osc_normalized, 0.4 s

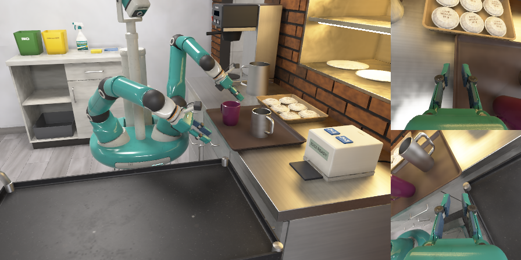R 563 227 66, 0 77 -63, 87 -31 -37, 26. L 195 488 70, 10 68 -72, 99 0 14, 26. Camera 1465 -13 535, -88 20 -43, 22 98 0

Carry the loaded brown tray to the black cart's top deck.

[0.000, 0.000, 0.000, 0.000, 0.000, 0.000, 0.46, 0.027, 0.086, -0.161, 0.000, 0.000, 0.000, 0.45]
